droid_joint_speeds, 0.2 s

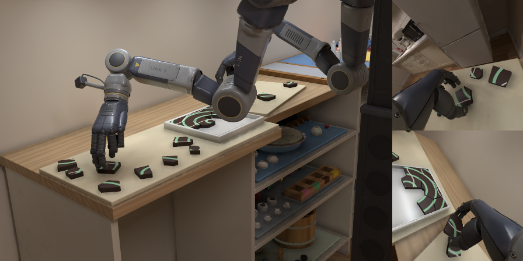R joints 19 12 -16 102 25 -81 -33, 480 -158 89, 2 1 -100, 83 56 2, 52, tips 15 13 124, 24 80 126, 7 80 125, -10 42 56, -22 41 51. L joints -5 27 28 75 -51 -102 90, 423 417 44, -1 1 -100, 51 -86 -2, 55, tips 15 -11 125, 24 -82 126, 6 -82 125, -10 -40 66, -21 -39 59. Torso joints 695. Base. Camera -543 1140 532, 64 -69 -34, -74 -67 -4

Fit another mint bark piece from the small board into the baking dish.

[-0.38, -0.26, -0.21, 0.30, -0.74, 0.26, 1.10, 0.61, 0.000, 0.000, 0.000, 0.000, 0.000, 0.000, 0.000, 0.000, 0.000, 0.000, 0.000, 0.000, 0.000, 0.000, 0.000, 0.00, 0.00, 0.00, 0.00, 0.00, 0.00, 0.00, 0.42, 0.000, 0.000, 0.000, 0.000, 0.000, 0.000, 0.000, 0.000, 0.000, 0.000, 0.000, 0.000, 0.000, 0.000, 0.000, 0.000, 0.000, 0.000, 0.00]
